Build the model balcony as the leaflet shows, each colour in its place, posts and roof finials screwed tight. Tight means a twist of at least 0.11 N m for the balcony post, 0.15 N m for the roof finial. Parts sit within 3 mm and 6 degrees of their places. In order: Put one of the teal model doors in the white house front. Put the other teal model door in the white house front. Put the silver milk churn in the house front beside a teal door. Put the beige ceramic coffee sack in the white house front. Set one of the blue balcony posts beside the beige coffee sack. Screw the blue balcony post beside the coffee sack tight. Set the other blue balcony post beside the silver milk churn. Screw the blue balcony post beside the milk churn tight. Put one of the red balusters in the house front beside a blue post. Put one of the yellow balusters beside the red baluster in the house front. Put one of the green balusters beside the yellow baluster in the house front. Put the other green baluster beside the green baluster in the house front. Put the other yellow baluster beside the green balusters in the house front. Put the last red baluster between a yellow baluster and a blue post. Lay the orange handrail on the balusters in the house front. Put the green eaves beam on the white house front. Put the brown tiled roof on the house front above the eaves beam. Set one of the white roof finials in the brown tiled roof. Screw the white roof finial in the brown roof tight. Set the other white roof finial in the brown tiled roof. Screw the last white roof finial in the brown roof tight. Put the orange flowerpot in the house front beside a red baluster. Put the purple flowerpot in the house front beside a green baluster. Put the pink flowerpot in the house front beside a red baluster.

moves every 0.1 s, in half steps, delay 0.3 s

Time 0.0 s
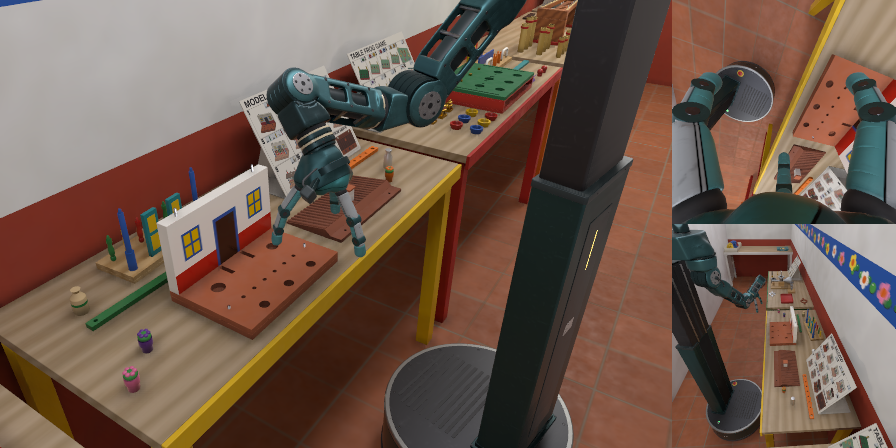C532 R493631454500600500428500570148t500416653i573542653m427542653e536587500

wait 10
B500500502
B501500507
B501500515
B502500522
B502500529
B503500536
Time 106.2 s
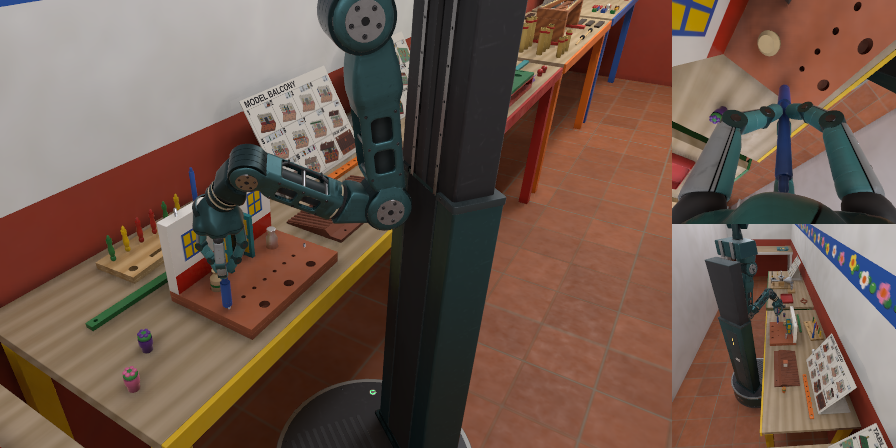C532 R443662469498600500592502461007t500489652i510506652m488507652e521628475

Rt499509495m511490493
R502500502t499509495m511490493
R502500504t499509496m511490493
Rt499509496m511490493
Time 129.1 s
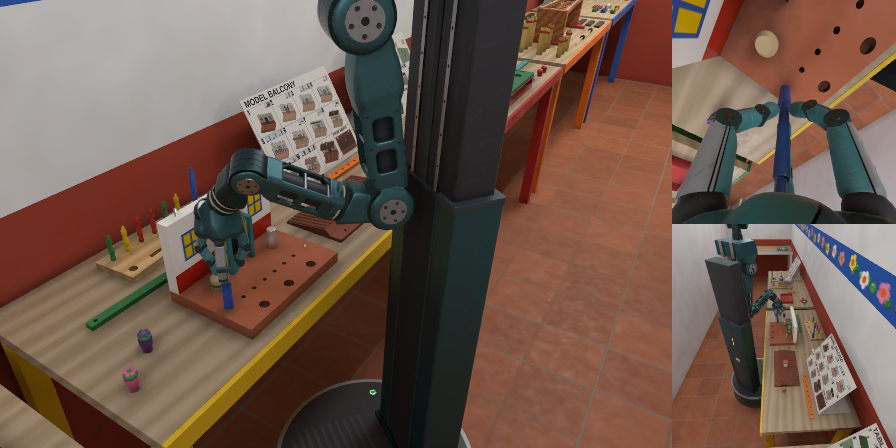C532 R444664469498600499592502460016t500484652i514508653m485509652e522628475

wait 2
Rt500504500i496498500m504498500
hold
Rt500504500i495497500m504498500
Rt500504500i495497500m500500499
Rt500501500i498499499m502499499
Rt500504498i494496496m507496497
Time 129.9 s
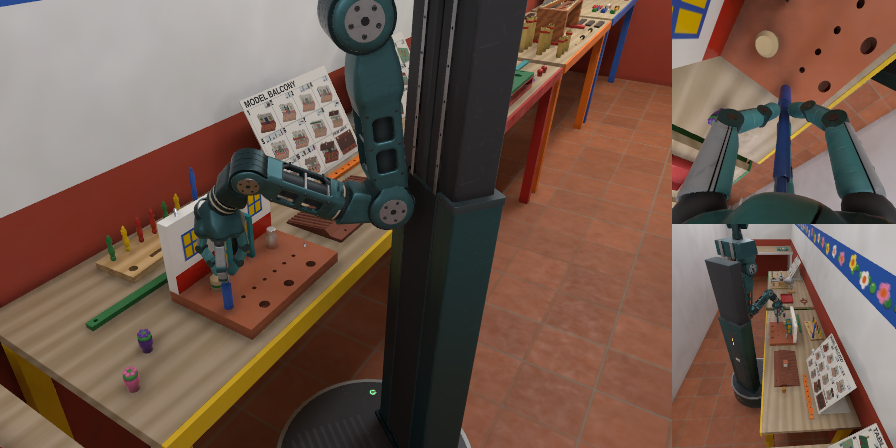C532 R444664469497600499592502460012t500486652i512507653m487508653e522628475

R500500500
Rm507496497
hold
hold
Rt500504498
Ri493496496m507496496
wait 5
Rm508496496
Rt500505498i492496496
hold
Rt500505497
Ri492495495m508495496
hold
hold
hold
hold
R500498500500506500500
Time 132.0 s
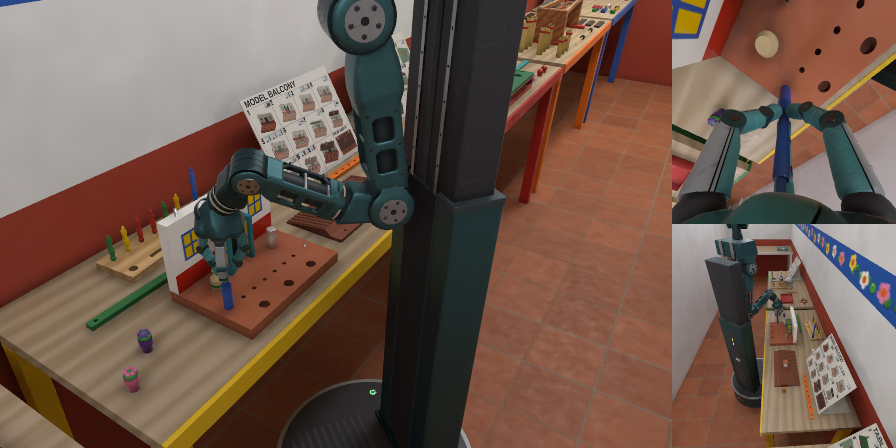C532 R444664469498600499592502460008t500488652i510506652m488507652e523628475

R500498500500524500500
R500500500500540500500
R500500500500546500500
R500498500498546500500
R498498500498546500500
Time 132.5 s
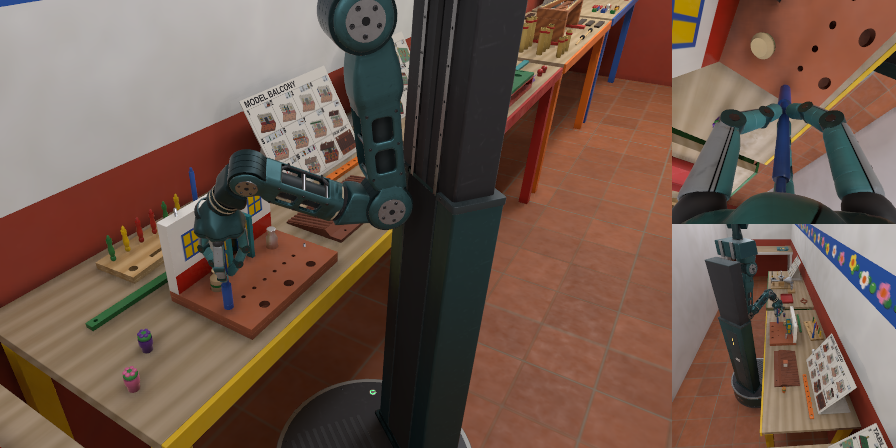C532 R444664469497600499586502449008t500488652i510506652m488507652e522628476

R498500500500540498500
hold
R498498500500506500500
hold
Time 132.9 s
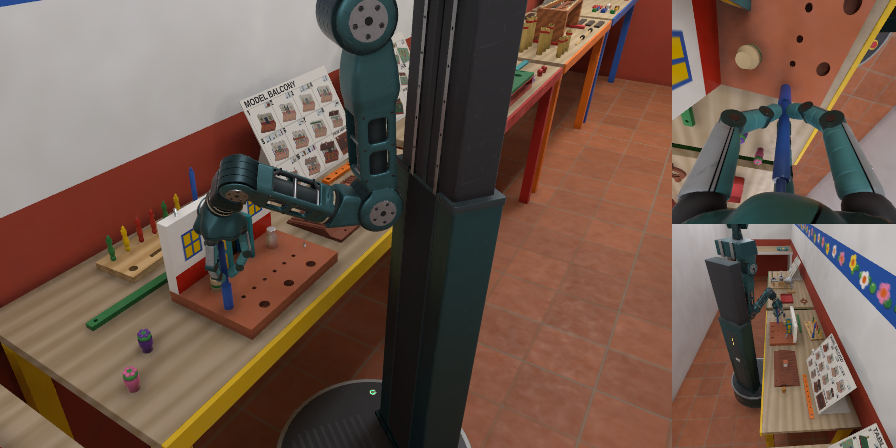C532 R444664469497600499567501426008t500488652i510506652m488507652e517629475

hold
R500500500t500503498i495497497m505497497
Rt500501500i499499500m501499500
Rt500499500i501500500m499500500
Rt500498500i501501500m499501500
Rt500498500i502501500m498501500
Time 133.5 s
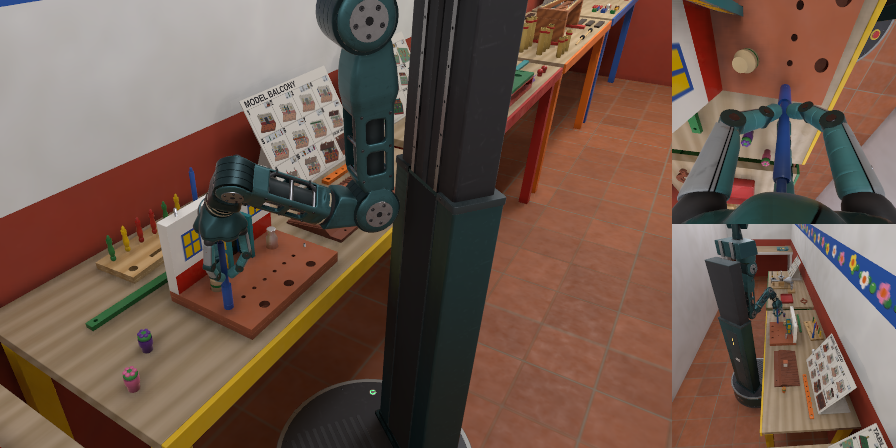C532 R444664469497600499559501419010t500488652i511506653m488507653e515629475

Rt500498500
Rt500499500
Rt500499500i501501500
Rt500499500
hold
hold
Rt500499501
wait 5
R500500500500494500500
R500500500500476500500
R500500500500460500500
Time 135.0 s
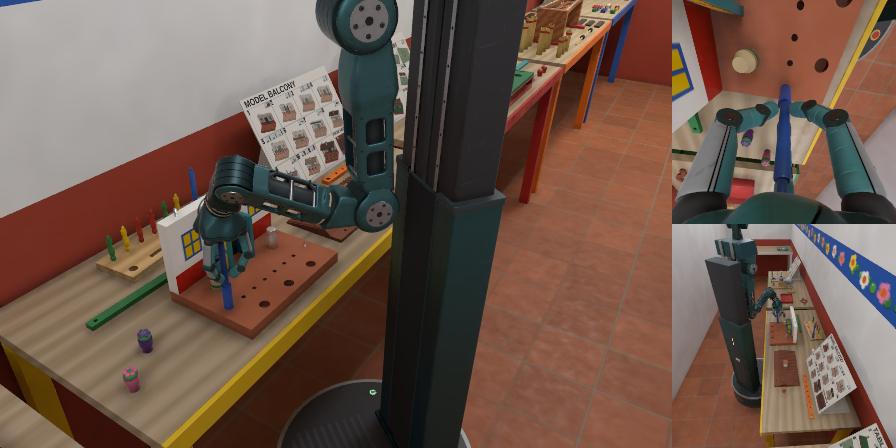C532 R444664469497600499559501420016t500483653i514508653m486508653e515629475

R500500502502454500500
R500500500502454502500
R500500500500454502500
R500500500500462500500
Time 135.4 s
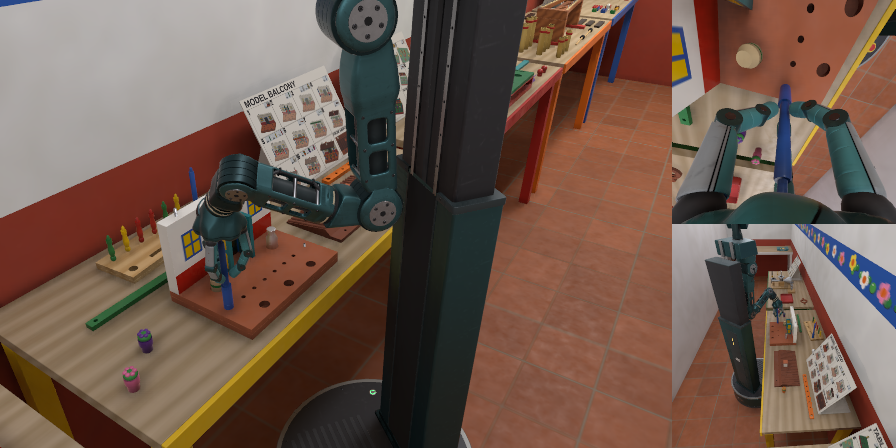C532 R444664469497600499572501430016t500483653i514508653m486508653e517628475

R500500500500480500500
hold
hold
hold
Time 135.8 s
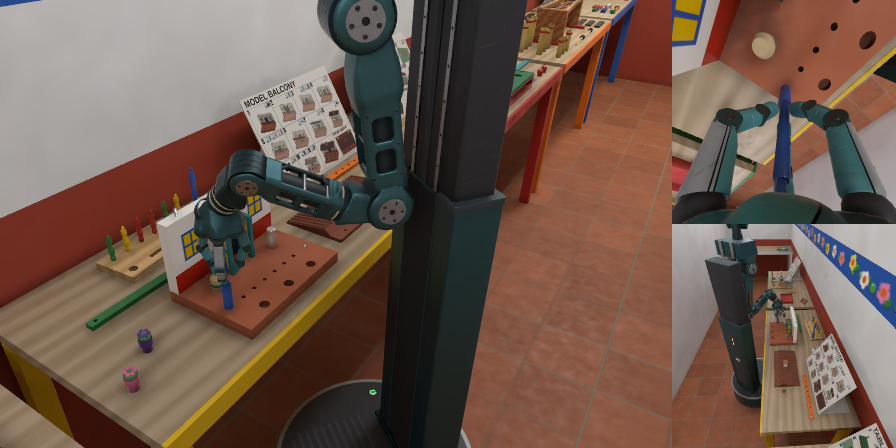C532 R444664469498600499590502457016t500483653i514508653m486508653e522628475

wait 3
Rt500505500i495497500m505497500
Rt500506500
Rt500506500i495497500m505497500
Rt500502499i498499499m503499499
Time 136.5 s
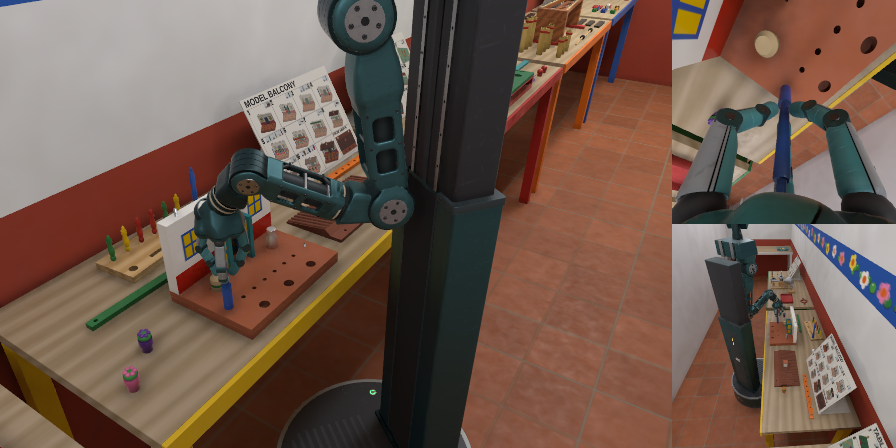C532 R444664469497600499591502460016t500483653i514508653m486508653e523628475

Rt500504497i494496496m507496496
Rt500508496i490494494m511494494
hold
hold
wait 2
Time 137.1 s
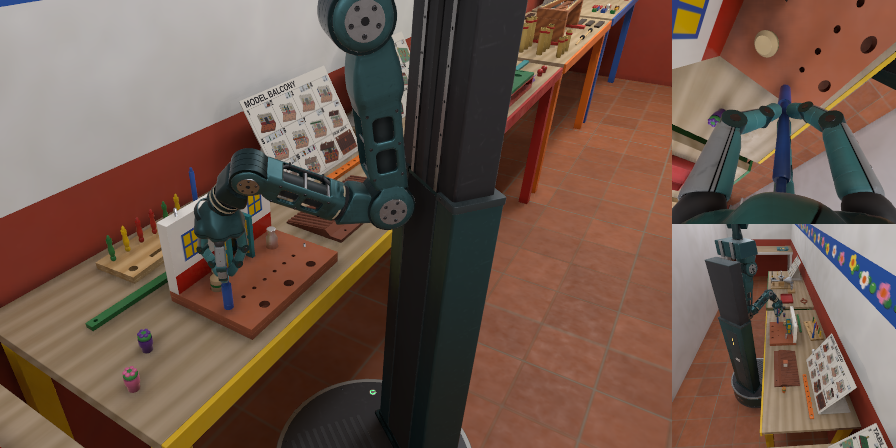C532 R444664469498600499591502460008t500488653i511506653m489507653e522628475

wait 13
R500500500500506500500
R500500500500524500500
R500500500500540500500
R500500500498546500500
R500500500498546500500
R500500500500546498500
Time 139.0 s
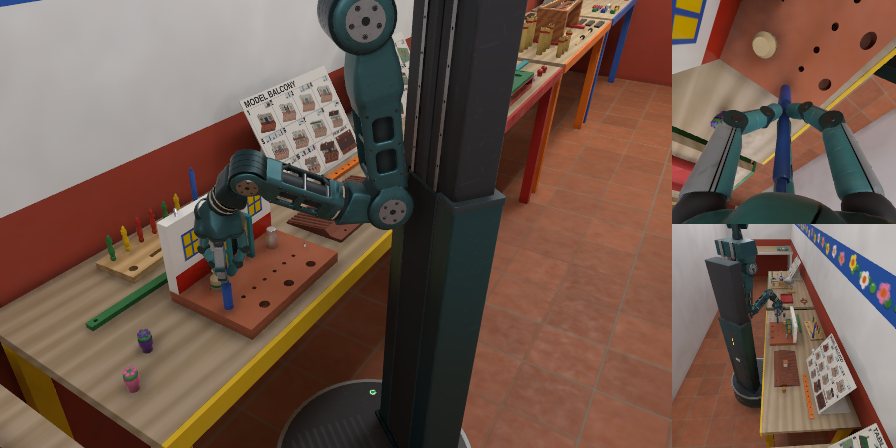C532 R444664469497600499590502456008t500489653i511506653m489507653e522628476

R500500500500540498500
hold
R498498500500504500500
hold
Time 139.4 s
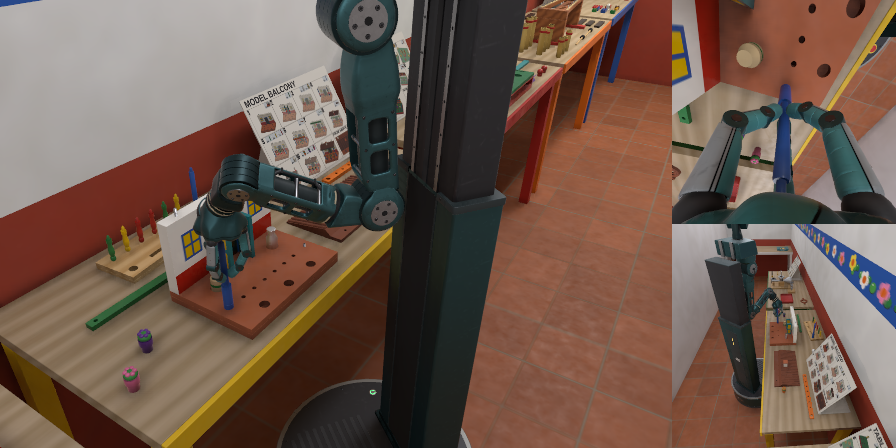C532 R444664469497600499566501425008t500489653i511506653m489507653e517629475

Rt500504497i493496496m507496496
R500500500t500503499i496498498m504497498
Rt500501500i499500500m501500500
Rt500499500i501500500m499500500
Rt500499500i501501500m499501500
Rt500498499i502501499m498501499
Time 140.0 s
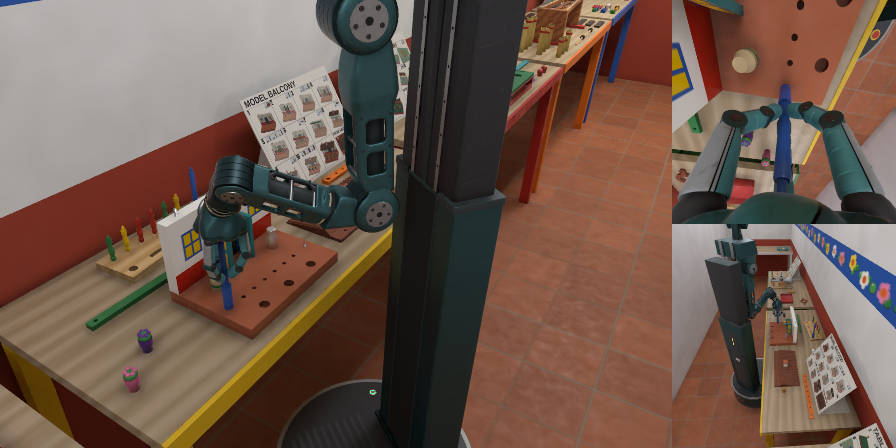C532 R444664469497600499559501420008t500488653i511506653m488507653e515629475

Rt500497500i502501500
Rt500496500i503502500m497502500
Ri502501500m498501500
Rt500499500
Rm501500499
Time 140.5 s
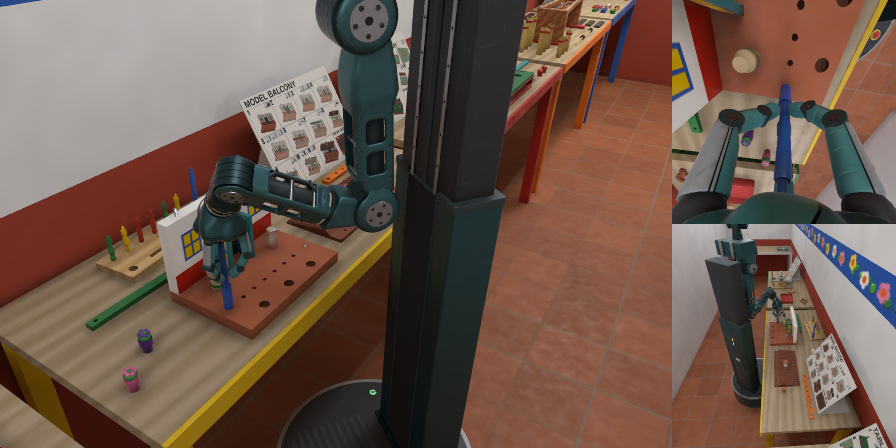C532 R444664469497600499559501420013t500486653i513508653m486508653e515629475

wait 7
R500500500500494500500
R500500500500476500500
R500500500500460500500
R500500500502454500500
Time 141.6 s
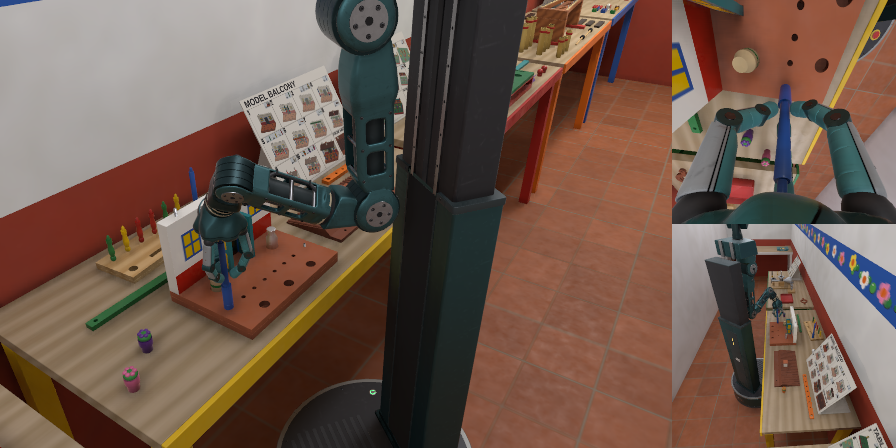C532 R444664469497600499559501420017t500483653i515509653m485508652e515629475

R500500500502454502500
R500500502500454502500
R500500502500462500500
R500500500500480500500
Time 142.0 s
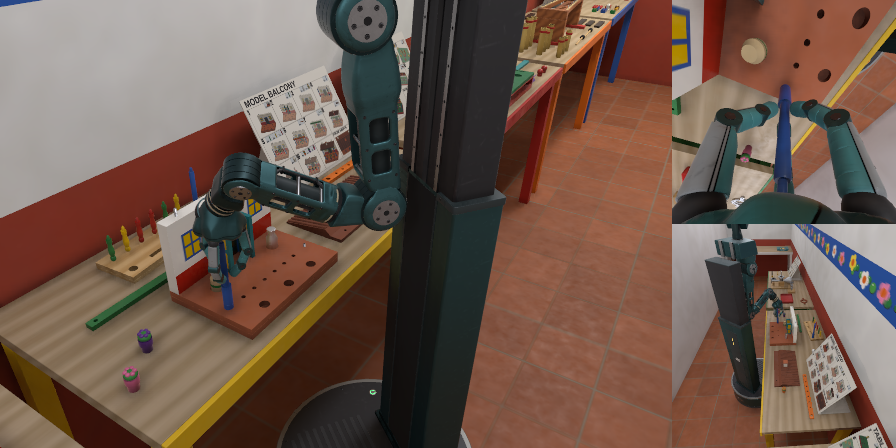C532 R444664469498600499578501437017t500483653i515509653m485508652e519628475

hold
hold
hold
hold
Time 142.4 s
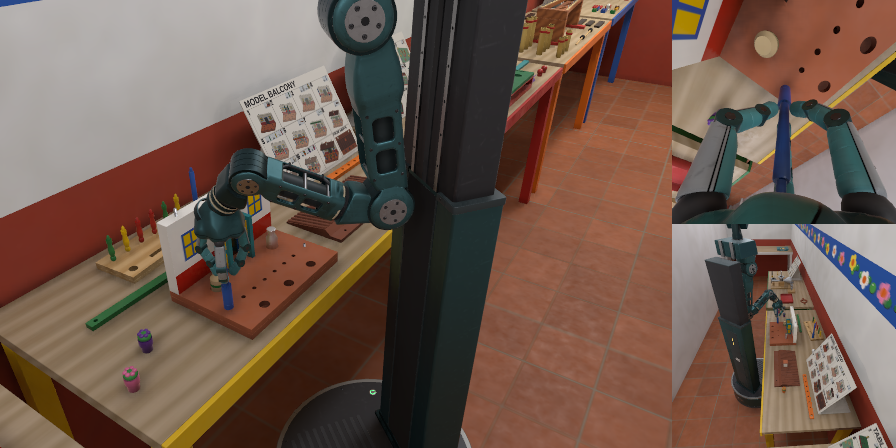C532 R444664469498600499592502460017t500483653i515509653m485508652e522628475

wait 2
Rt500505499i495497499m504498500
Rt500506499
Ri495497500m504498500
Rt500502500i496498500m500500499
Rt500502499i497498498m504498498
Rt500505497i493496495m508495495
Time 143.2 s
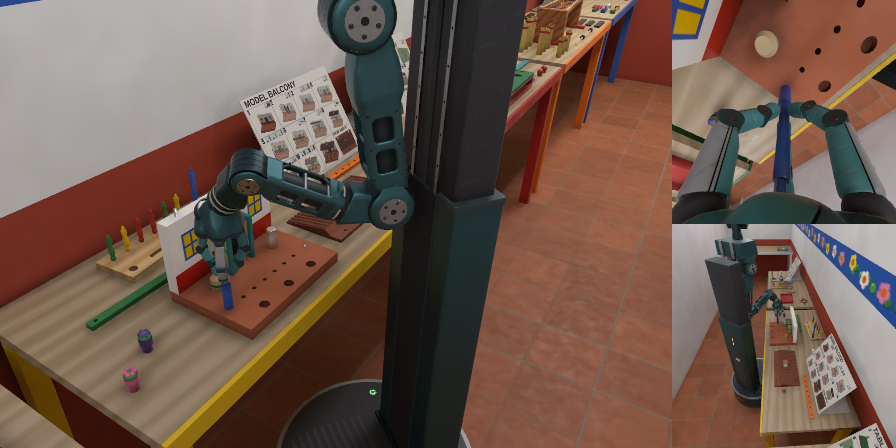C532 R444664469498600498591502460013t500486652i513507653m487508652e523628475

Rt500504498i495497496m507496497
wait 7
Rt500504498i494497497
Rm507496497
hold
hold
Rm507496496
Ri493496497
Rt500505498
Ri493496496
Rm508496496
hold
hold
R500498500500506500500
R500498500500524500500
R500500500500540500500
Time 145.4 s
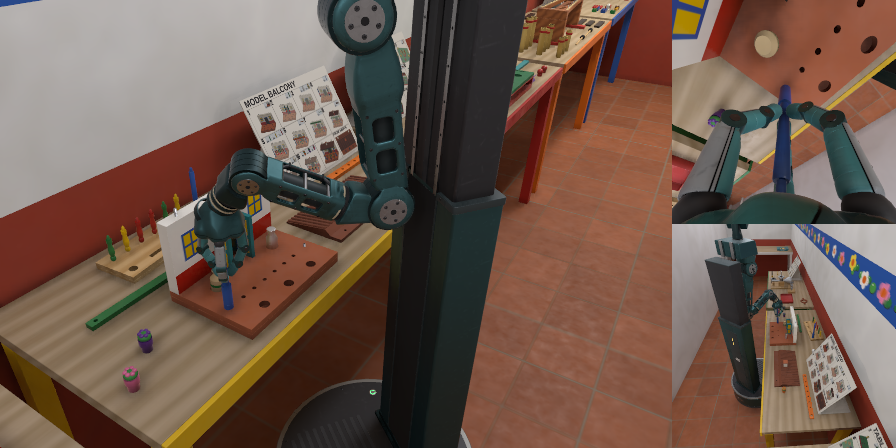C532 R444664469498600498591502459008t500488652i511506652m488507652e523628475

R500500500498546500500
R500500500498546500500
R498498500500546498500
R498498500500538498500
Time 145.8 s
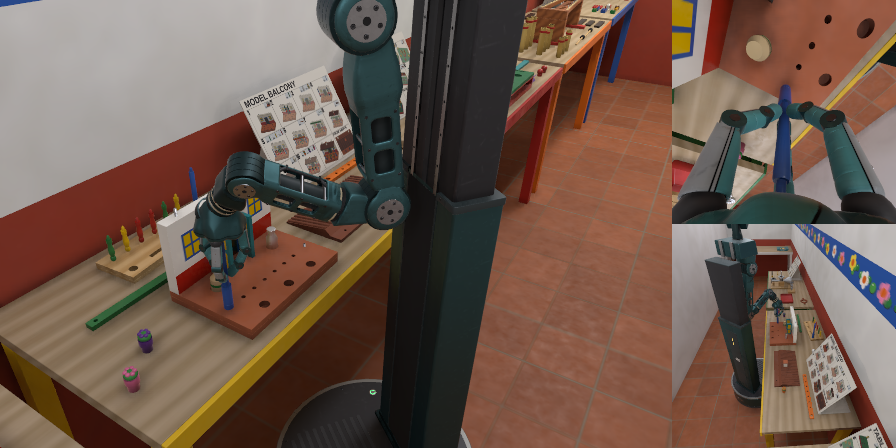C532 R444664469497600499581502441008t500488652i510506652m488507652e521628476

R498500500500520500500
R500500500500506500500
hold
hold
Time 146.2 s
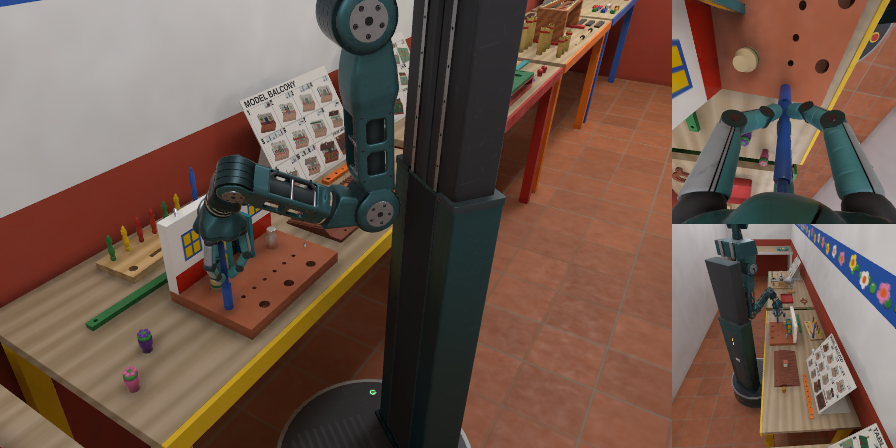C532 R444664469497600499561501421008t500488652i511506652m488507652e515629475

R500500500500500500500t500502499i496498498m504498498
Rt500501500i499500500m501500500
Rt500499500i501500500m499500500
Rt500498500i501501500m499501500
Rt500498500i502501500m498501500
Rt500498500
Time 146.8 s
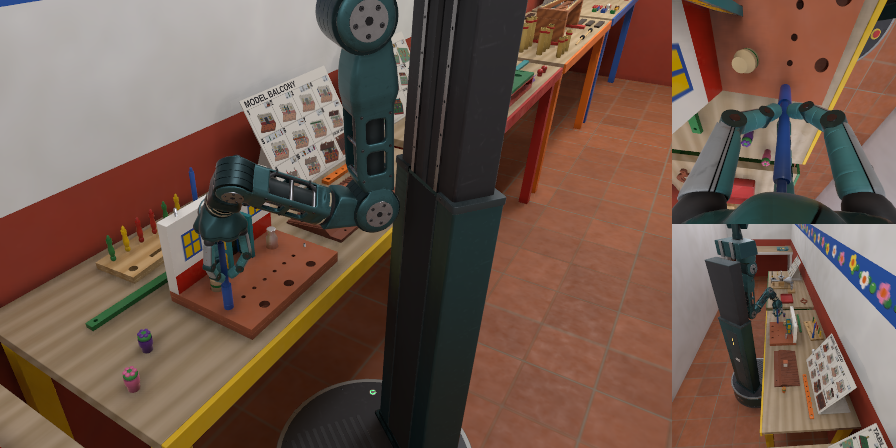C532 R444664469497600499559501419011t500487653i512507652m487507653e515629475

hold
Rt500498500
Ri501501500
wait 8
R500500500500492500500
R500500500500476500500
R500500500500460500500
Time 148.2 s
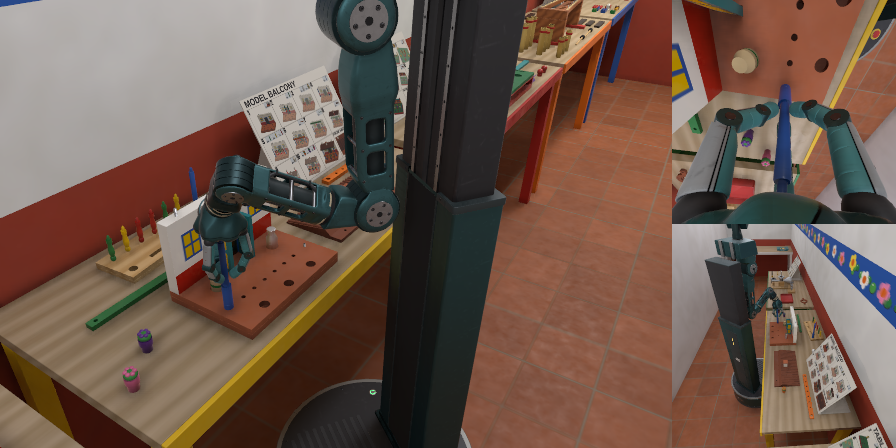C532 R444664469497600499559501419016t500484653i514508652m486508653e515629475

R500500500502454500500
R500500500502454502500
R500500502500454502500
R500498502500462502500
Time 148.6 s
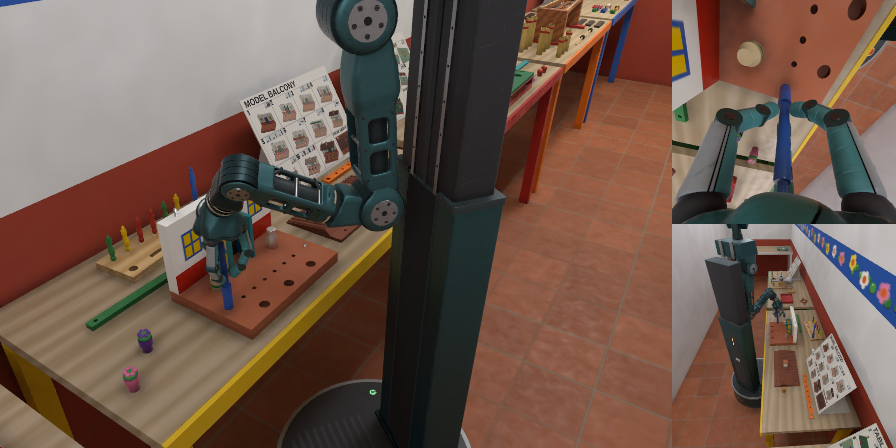C532 R444664469497600498572501430016t500484653i514508652m486508653e518628475

R500500500500480500500
hold
hold
hold
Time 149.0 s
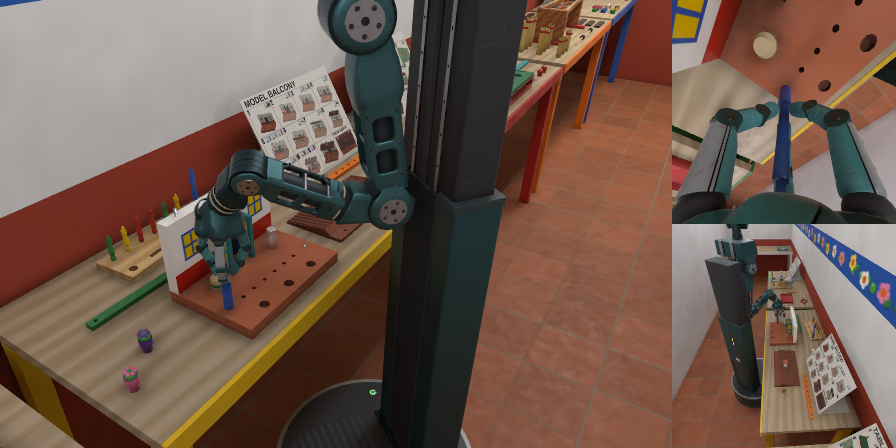C532 R444664469497600499591502459016t500484653i514508652m486508653e522628475

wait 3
Rt500505500i496498500m504497500
Rm505497500
Rt500505500i496497500m505497500
Rt500501500i495497500m501500499
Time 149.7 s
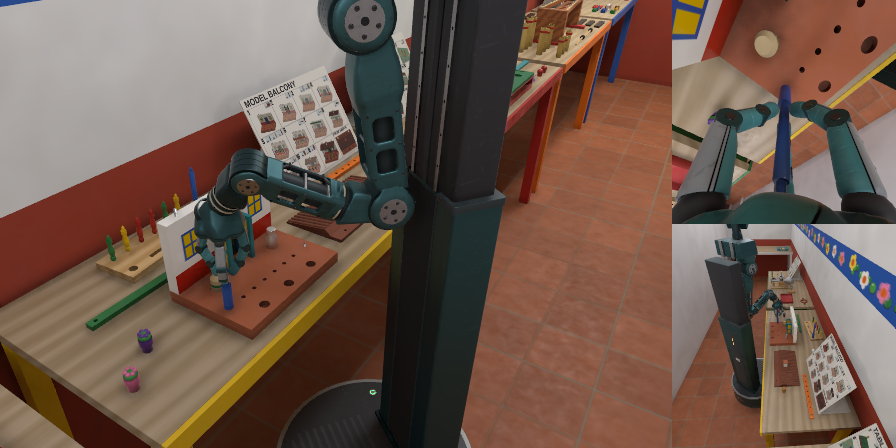C532 R444664469498600498591502460016t500484653i514508652m486508653e523628475

Rt500503498i497498498m505497497
Rt500506497i493496496m509495495
Ri494497496m508495496
hold
Rt500505498
hold
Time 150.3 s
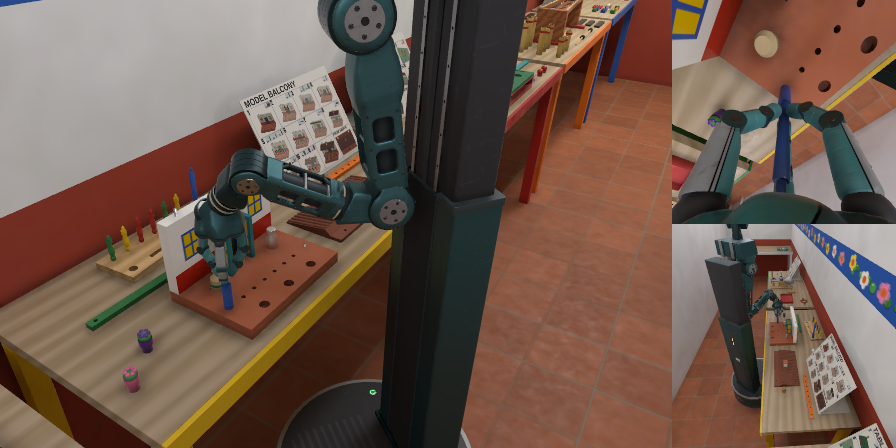C532 R444664469498600498591501460008t500488652i511506653m488507653e523628475

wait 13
R500500500500508500500
R500500500500524500500
R500500500500540500500
R498500500498546500500
R498500500498546500500
R498498500500546500500
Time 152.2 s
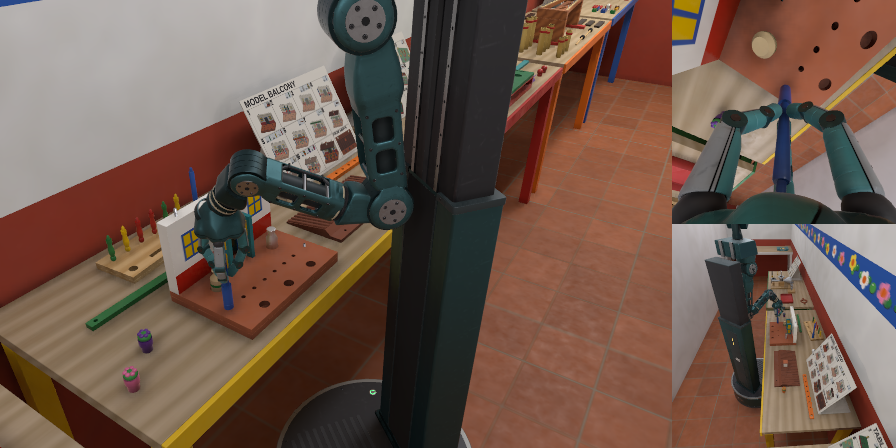C532 R444664469497600498589502455008t500488653i511506653m488507653e522628475

R498500500500538498500t500505497i493496495m509495495
R498500500500520498500t500506497i492495495m510494495
R498498500500506500500
hold
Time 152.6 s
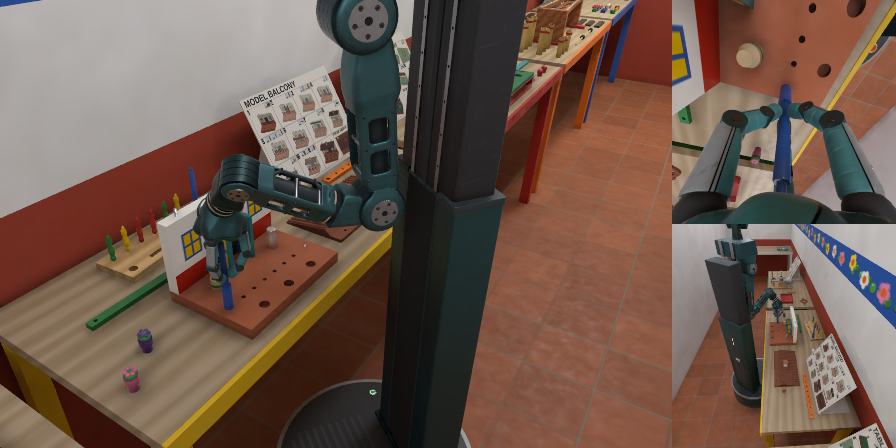C532 R444664469496600498566501425008t500488653i511506653m488507653e517629475

hold
R500500500500500500500t500504498i495497497m506497497
Rt500501500i499499500m501499500
Rt500499500i501500500m499500500
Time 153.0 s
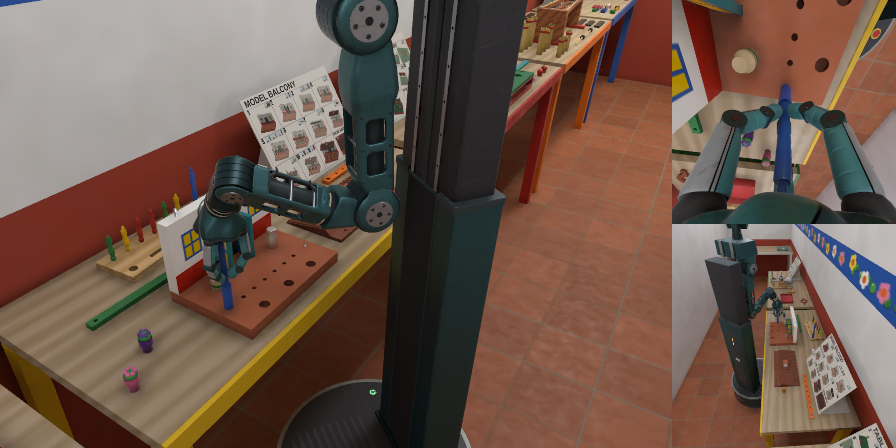C532 R444664469497600499559501419008t500489652i511506652m489507653e515629475

Rt500498500i501501500m499501500
Rt500498499i502501499m498501499
Rt500497500i502501500m498501500
Rt500498500i502501500m498501500
Rt500498500
hold
Rt500499500m500500499
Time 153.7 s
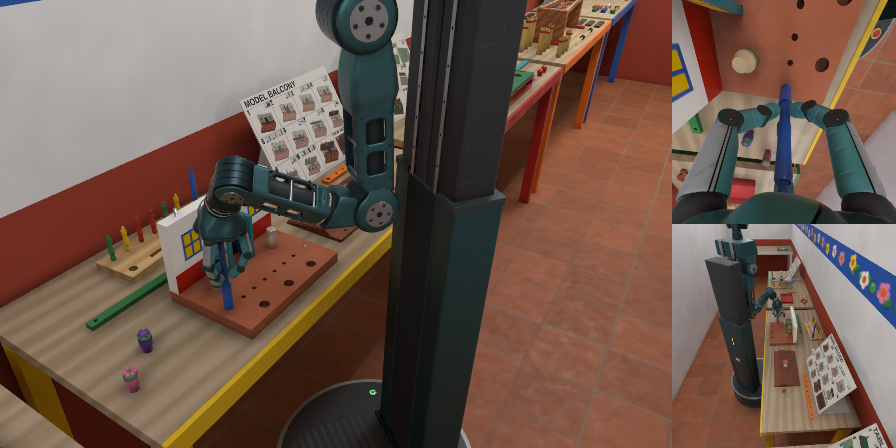C532 R444664469497600499559501419014t500486652i513508652m486508653e515629475

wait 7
R500500500500492500500
R500500500500474500500
R500500500500460500500
R500500502502456500500
R500500502502454502500
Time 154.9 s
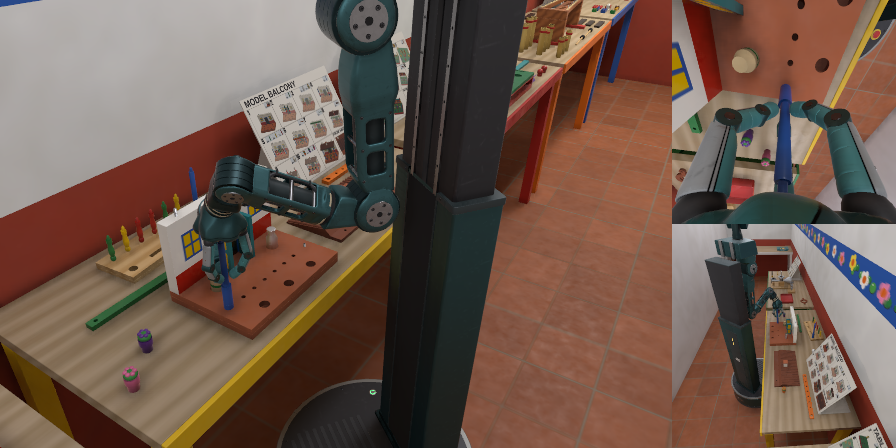C532 R444664469497600499559501420017t500484652i515508652m485508652e515629475

R500500500500454502500
R500498500500462502500
R500500500500480500500
R500500500
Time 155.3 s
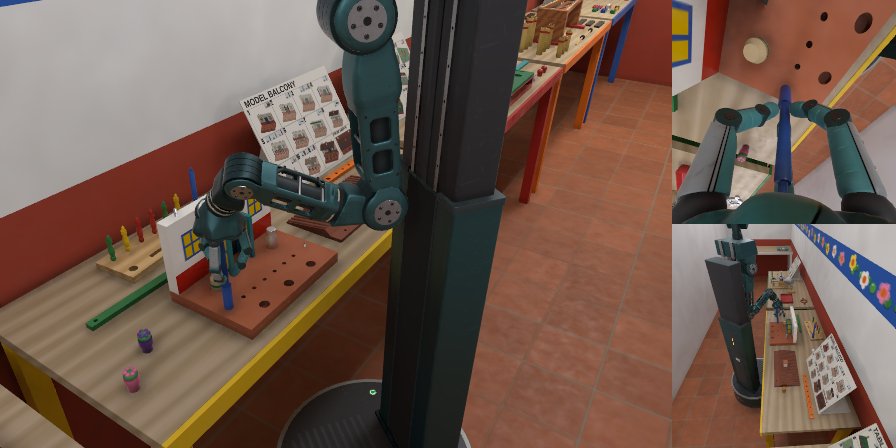C532 R444664469498600499580501440017t500484652i515508652m485508652e520628476

hold
hold
hold
hold
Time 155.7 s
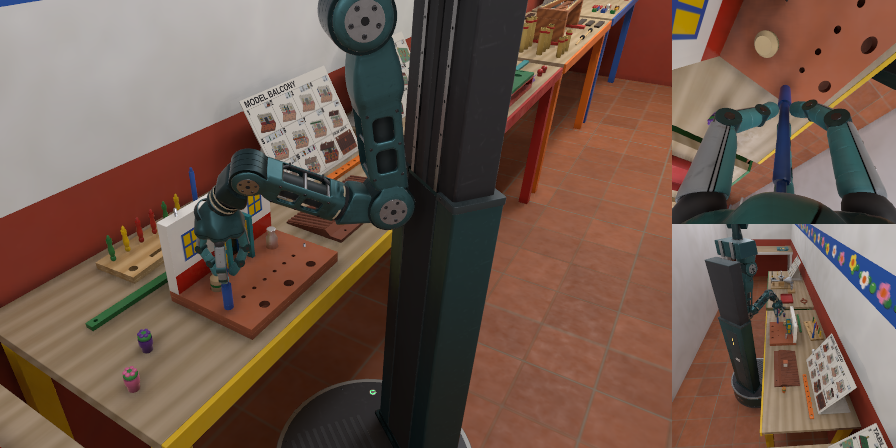C532 R444664469498600498592501460017t500484652i515508652m485508652e523628475

hold
Rt500504500i496498500m503498500
Rm504498500
Rt500505500i496497500
Rt500505500i495497500m499500500
Rt500501500i498499499m502499499
Rt500503498i495497497m506496497
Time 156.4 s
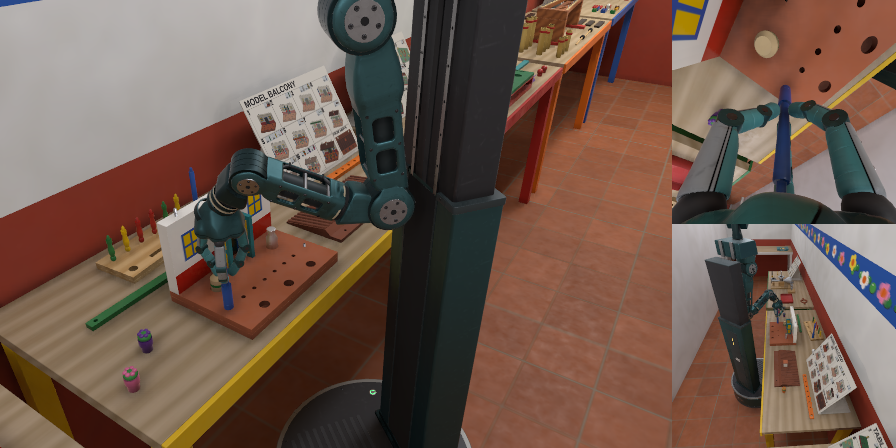C532 R444664469498600498591501459012t500486652i512507653m487508653e523628475

Rt500504497i494497496m508496497
hold
hold
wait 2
R500500500
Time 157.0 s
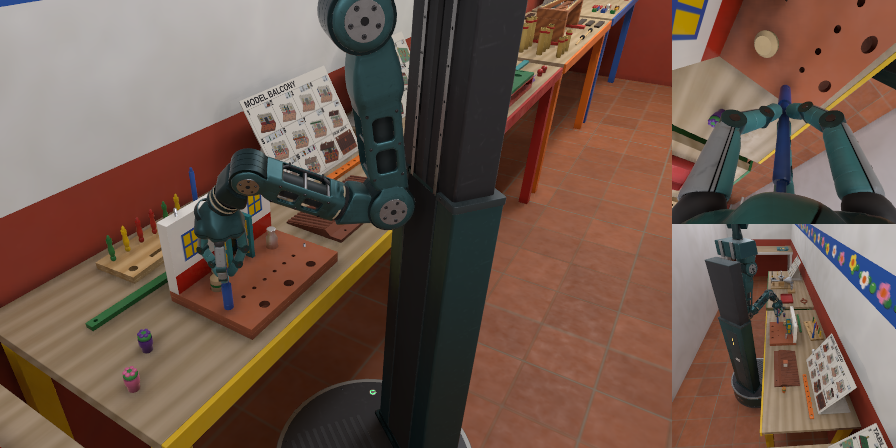C532 R444664469498600498591501459008t500488652i510506652m488507653e523628475

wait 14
R500500500500508500500
R500500500500524500500
R500500500500540500500
R500500500500546500500
R500500500498546500500
R500500500498546500500
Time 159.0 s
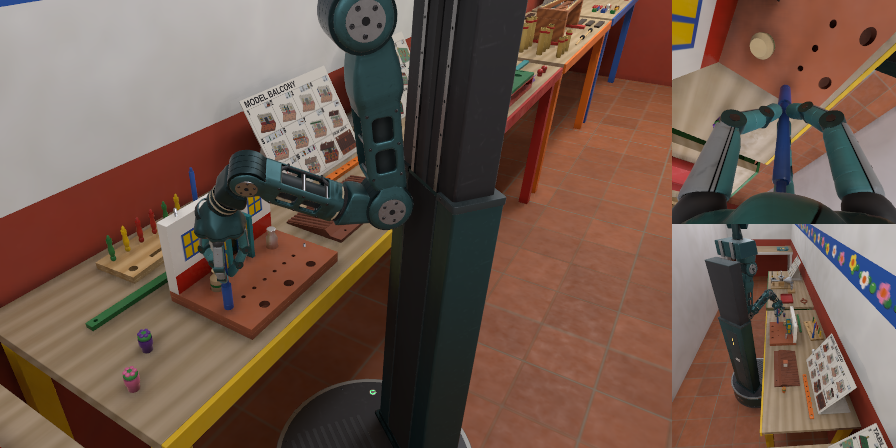C532 R444664469497600498586501449009t500488652i510506652m488507653e522628475

R500500500500538498500
R498500500500520498500
hold
hold
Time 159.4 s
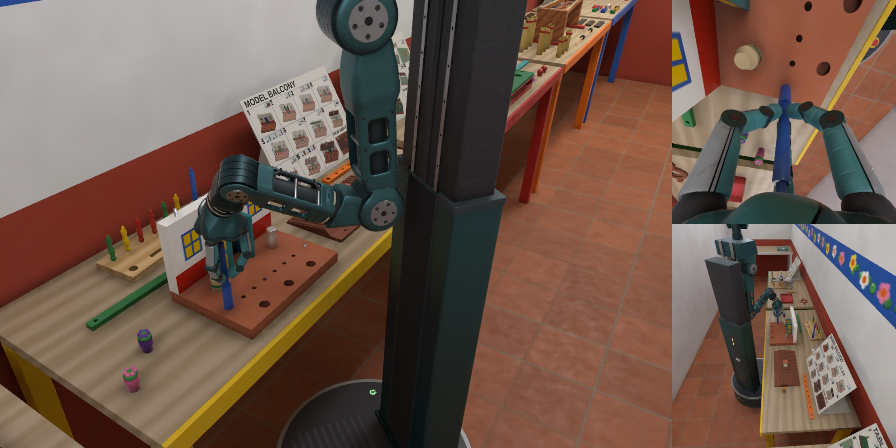C532 R444664469496600498566501425009t500488652i510506652m488507653e517628475

R500500500t500502499i496498498m504498498
Rt500501500i499500500m501500500
Rt500499500i501500500m499500500
Rt500498500i501501500m499501500
Rt500498500i502501500m498501500
Rt500498500i502501500m498501500
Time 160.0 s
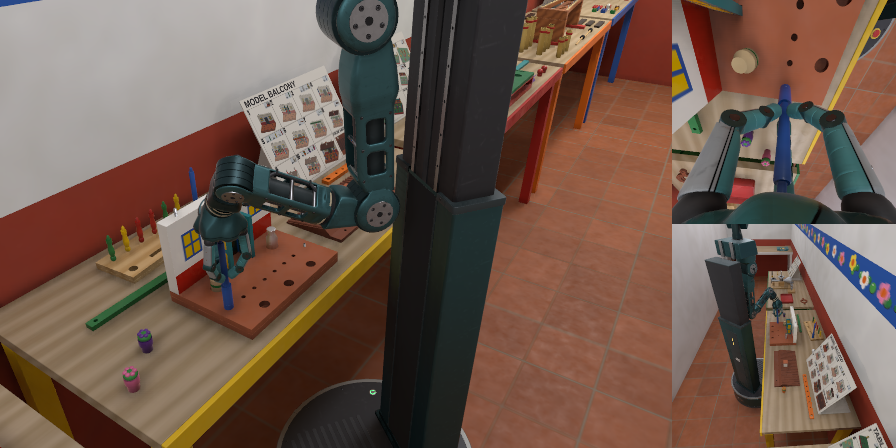C532 R444664469497600498559500419011t500487652i512507653m487508653e515629475

hold
Rt500498500i502501500
hold
hold
Rm501500500
hold
hold
Rm500500499
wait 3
R500500500500494500500
R500500500500476500500
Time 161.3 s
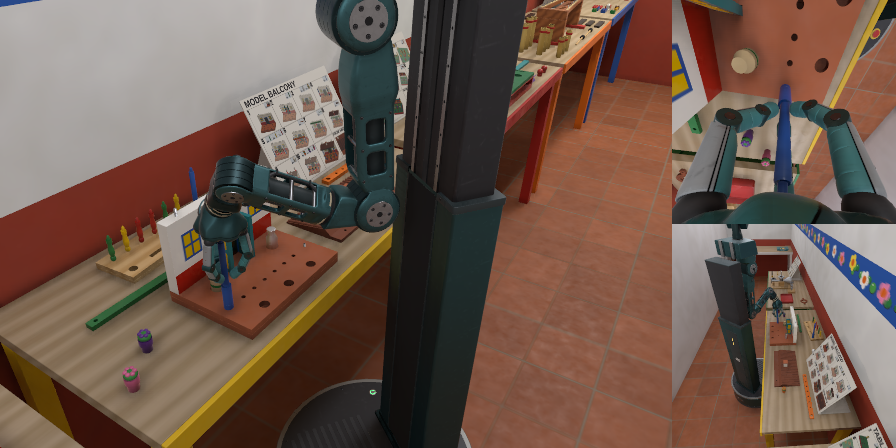C532 R444664469497600498559500419016t500484652i515508653m486508652e515629475

R500500500500460500500
R500500500502454502500
R500500500502454502500
R500500502500454500500
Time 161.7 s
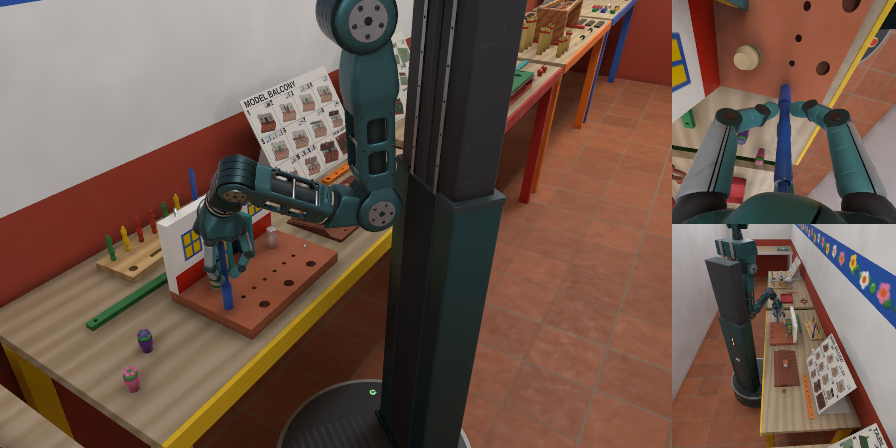C532 R444664469497600498568500427017t500484652i515508653m485508652e516629475

R498498500500462500500
R500500500500480502500
hold
R500500500
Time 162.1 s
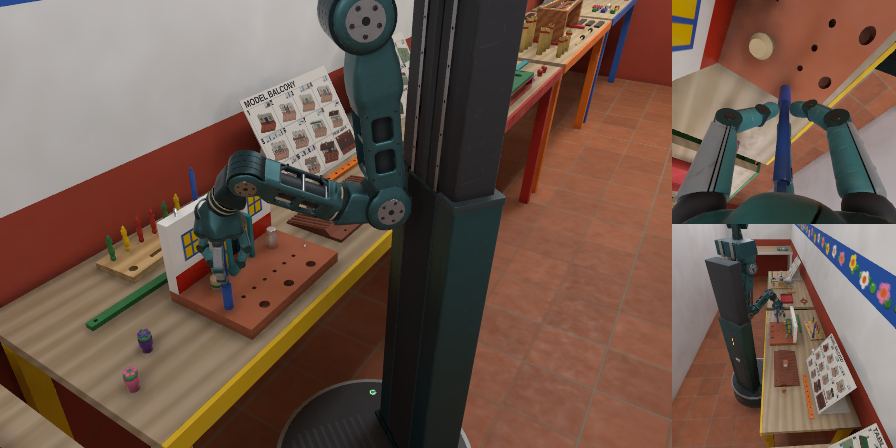C532 R444664469498600498589501454017t500484652i515508653m485508652e521628475

R500500500500500500500
hold
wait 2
Rt500504500i495497499m503498500
Rt500505500
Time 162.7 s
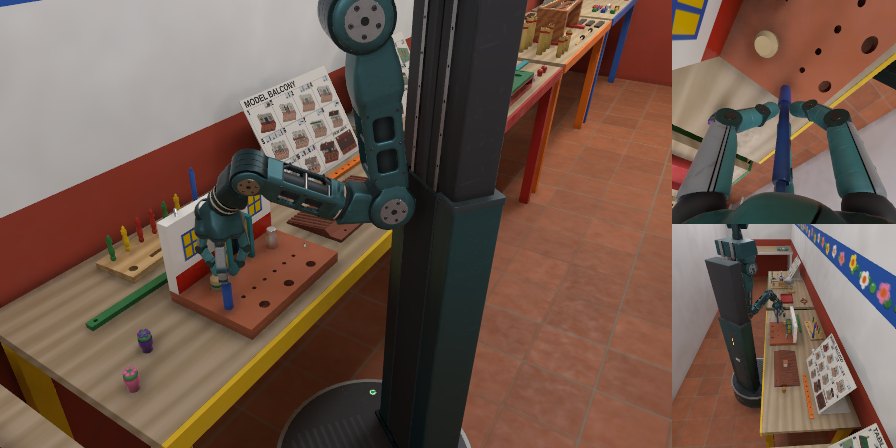C532 R444664469497600498591502459017t500484652i515508653m485508652e523628475

Rt500505500i495497500m504498500
Rt500505500i496498500m499500500
Rt500503498i497498498m504498498
Rt500505496i493496495m508495495
Rt500504497i495497496m506496497
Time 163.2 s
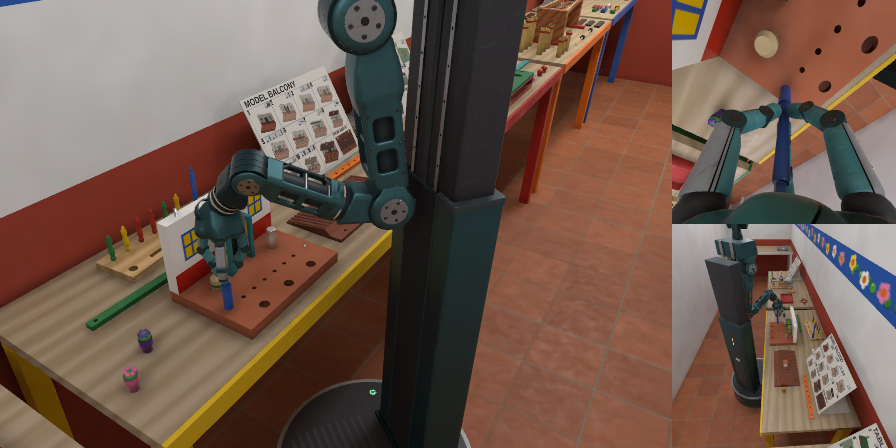C532 R444664469497600498591502459010t500488653i511506653m487508653e523628475

hold
hold
R500498500
hold
Rm506497497
hold
Ri494497497
Rm506496497
Rt500505498
Rm507496497
hold
Ri493496496
hold
Rt500505497m507496496
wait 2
R500498500500508500500
R500498500500524500500
R500498500498540500500
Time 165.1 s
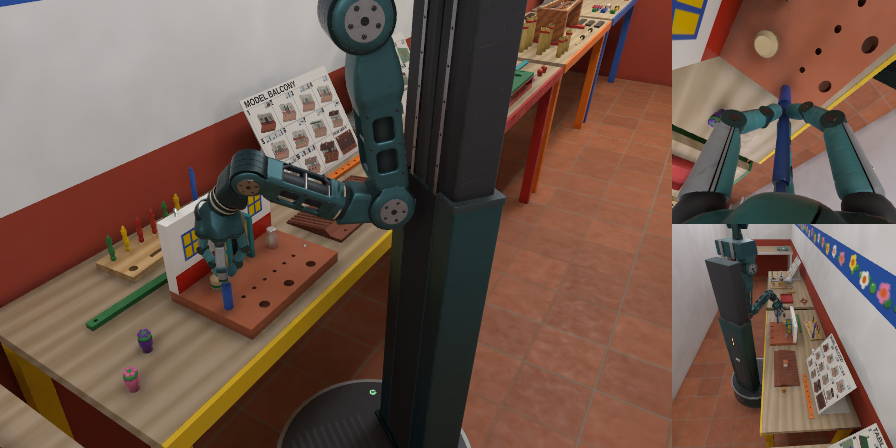C532 R444664469497600498591502459008t500488652i510506652m488507652e523628475

R500498500498546500500
R500498500500546498500
R498498500500546498500
R498498500500538500500
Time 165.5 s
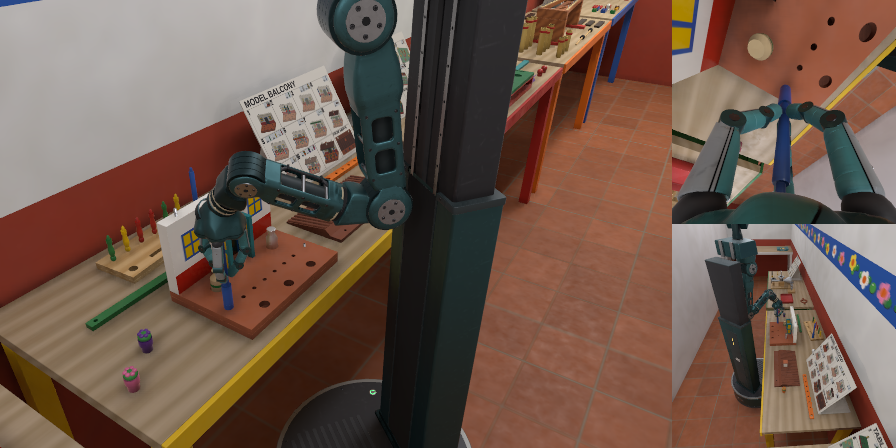C532 R444664469497600498583501445008t500488652i510506652m488507652e521628476

R498498500500520500500
R498498500500506500500
hold
hold
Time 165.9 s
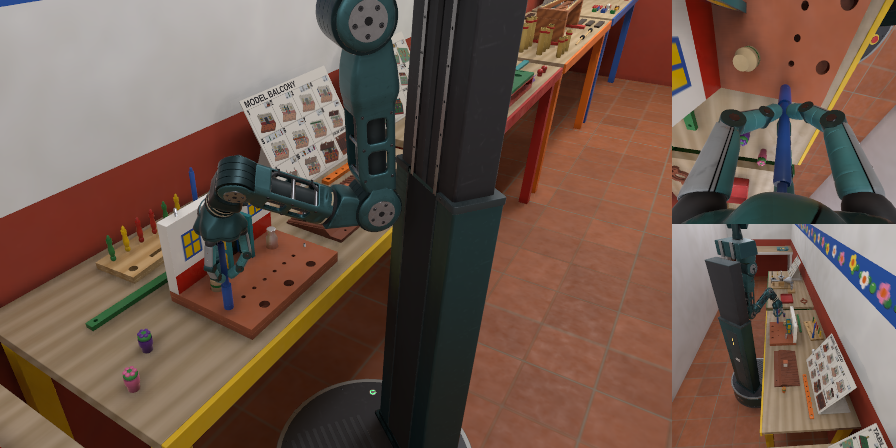C532 R444664469497600498561501421008t500488652i510506652m488507652e516629475

R500500500500500500500t500503499i495497498m505497498
Rt500501500i499500500m501500500
Rt500499500i501500500m499500500
Rt500498500i501501500m499501500
Ri502501499m499501499
hold
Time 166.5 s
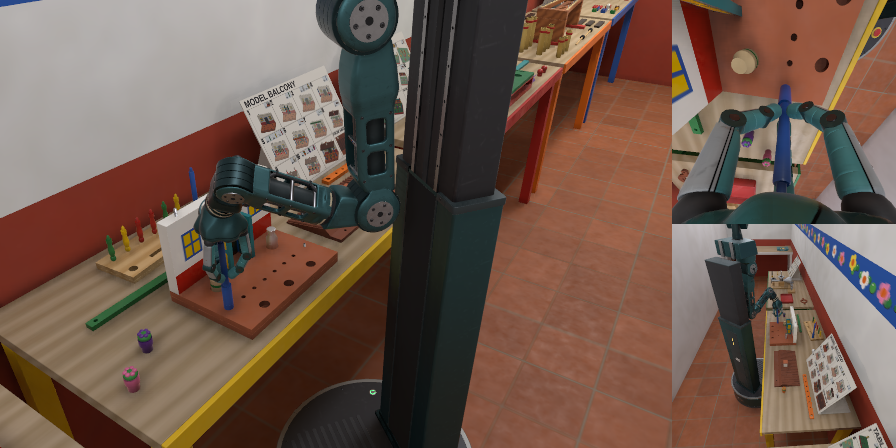C532 R444664469497600498558501419011t500487652i512507652m487508652e515629475

hold
Rt500499499
Rt500498500i501501501m500500501
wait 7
Rt500499500
hold
hold
R500500500500492500500
R500500500500474500500
R500500500500460500500
